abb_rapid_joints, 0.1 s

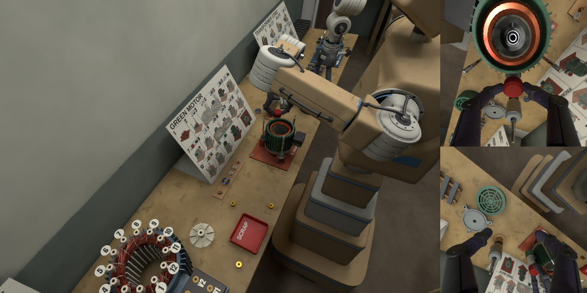R joints 157 1 -147 144 -13 12 83, 242 -173 213, 5 4 -100, -56 83 0, 75, tips 0 -46 146, 0 46 147. L joints 106 -3 -106 95 -65 9 40, 353 -1 152, 6 -14 -99, 86 51 -2, 28, tips 0 22 145, 0 -23 146. Torso joints 544. Base. Camera 124 762 862, 38 -54 -76, -87 -48 -9
T_ROB_R: MoveAbsJ [156.9,0.6,-146.6,144.2,-13.3,11.9,83.2], vmax, fine, tool0;
T_ROB_R: g_MoveTo 75.3;
T_ROB_R: Set_thumb [0.0,-46.3,146.3];
T_ROB_R: Set_index [0.0,45.6,146.7];
T_ROB_L: MoveAbsJ [105.7,-3.2,-105.6,94.5,-65.0,8.9,40.0], vmax, fine, tool0;
T_ROB_L: g_MoveTo 28.3;
T_ROB_L: Set_thumb [0.0,21.8,145.3];
T_ROB_L: Set_index [0.0,-23.1,145.8];
Set_torso [544.1];
Set_base [0.0,0.0,0.0];

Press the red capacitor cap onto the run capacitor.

T_ROB_R: g_MoveTo 75.6;
T_ROB_R: Set_thumb [0.0,-46.4,146.3];
T_ROB_R: Set_index [0.0,45.8,146.8];
T_ROB_L: MoveAbsJ [105.6,-3.4,-105.6,94.4,-64.9,8.7,40.0], vmax, fine, tool0;
T_ROB_L: g_MoveTo 13.4;
T_ROB_L: Set_thumb [0.0,2.1,136.7];
T_ROB_L: Set_index [0.0,7.5,132.9];
Set_base [0.0,-0.2,0.0];
